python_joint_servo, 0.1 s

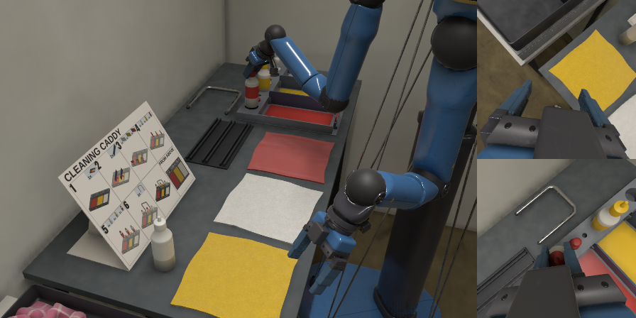R joints 61 4 118 1 -87 -1, 312 -637 998, 28 -50 -82, -87 -49 0, 29. L joints 30 -11 132 11 -92 -18, 417 360 979, 50 7 -86, 14 -99 0, 94. Torso joints 740. Base. Camera 689 977 1708, -17 -81 -56, -98 20 0
right.servo_j([1.072, 0.075, 2.054, 0.009, -1.520, -0.010])
right.gripper.move(0.029)
left.servo_j([0.517, -0.191, 2.299, 0.185, -1.611, -0.318])
left.gripper.move(0.094)
torso.move(0.740)
base.move(0.000, 0.000, 0.000)

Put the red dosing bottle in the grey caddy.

right.servo_j([1.072, 0.071, 2.046, 0.008, -1.507, -0.010])
right.gripper.move(0.000)
